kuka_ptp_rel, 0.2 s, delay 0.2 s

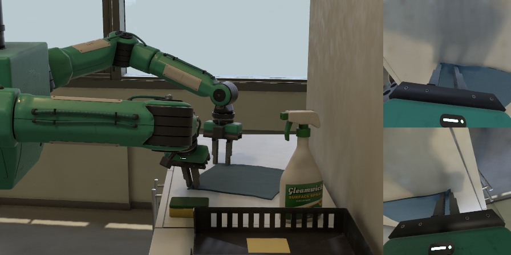R joints 86 -4 -102 87 76 -57 27, 508 243 18, 15 38 -91, -94 35 0, 11. L joints 102 63 -121 89 101 -71 -89, 590 463 16, -3 -6 -100, 93 -36 -1, 30. Torso joints 506. Camera 555 -1434 574, -3 97 -23, 100 3 -1

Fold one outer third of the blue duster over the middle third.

R: PTP_REL {A1 0.07, A2 -0.18, A3 0.09, A4 -0.32, A5 0.57, A6 -0.39, A7 -0.36}
R: GRIP(2.5)
L: PTP_REL {A1 -0.04, A2 -0.08, A3 0.04, A4 -0.05, A5 0.03, A6 0.00, A7 -0.02}
L: GRIP(10.7)
